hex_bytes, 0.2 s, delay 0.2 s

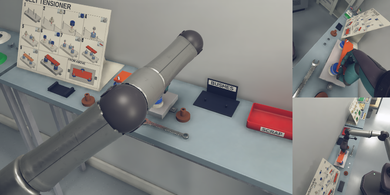R -6 685 853, 0 100 0, -82 0 58, 3, tips 17 34 106, 18 60 108, 7 43 74, -10 40 66, -22 39 60. Base. Camera 1641, -4 64 77, 100 6 0

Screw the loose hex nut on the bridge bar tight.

8007FB80A7FF809C3AFFF81189E7B481D7957A88007FF7E58008087E78097FF7EE800800800
